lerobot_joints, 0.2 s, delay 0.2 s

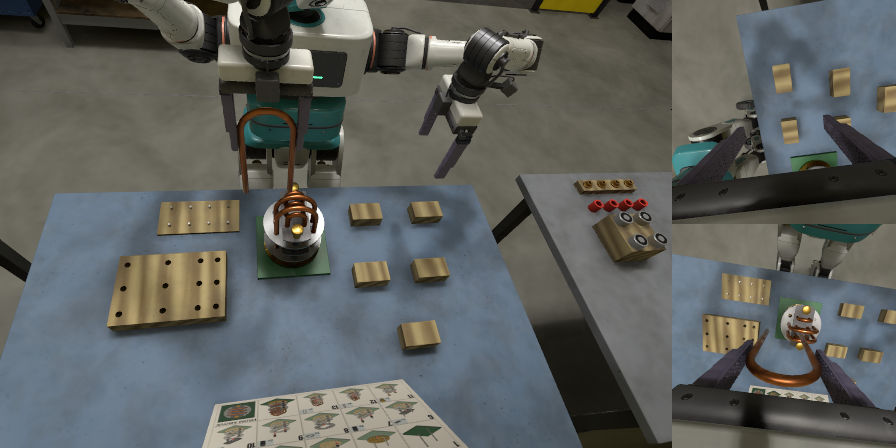R joints 140 15 -109 71 136 -103 51, 435 -81 403, 0 -1 -100, -3 100 -1, 101. L joints 130 69 -96 119 118 -109 -34, 330 308 281, 0 0 -100, 100 4 0, 128. Torso joints 327. Base. Camera 898 -77 872, -52 18 -84, 11 98 15
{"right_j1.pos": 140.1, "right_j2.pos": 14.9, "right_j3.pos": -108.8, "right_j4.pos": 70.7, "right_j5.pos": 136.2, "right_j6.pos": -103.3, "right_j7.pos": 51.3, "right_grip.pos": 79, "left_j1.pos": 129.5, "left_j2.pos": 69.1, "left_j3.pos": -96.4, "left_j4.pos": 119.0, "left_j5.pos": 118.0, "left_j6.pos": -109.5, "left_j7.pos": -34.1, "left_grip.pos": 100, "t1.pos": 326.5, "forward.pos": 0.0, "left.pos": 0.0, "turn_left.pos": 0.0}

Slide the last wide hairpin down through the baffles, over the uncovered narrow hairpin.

{"right_j1.pos": 140.4, "right_j2.pos": 10.8, "right_j3.pos": -106.8, "right_j4.pos": 78.0, "right_j5.pos": 139.1, "right_j6.pos": -96.5, "right_j7.pos": 60.6, "right_grip.pos": 70, "left_j1.pos": 129.5, "left_j2.pos": 69.1, "left_j3.pos": -96.5, "left_j4.pos": 119.0, "left_j5.pos": 118.0, "left_j6.pos": -109.4, "left_j7.pos": -34.0, "left_grip.pos": 100, "t1.pos": 326.8, "forward.pos": 0.0, "left.pos": 0.0, "turn_left.pos": 0.0}
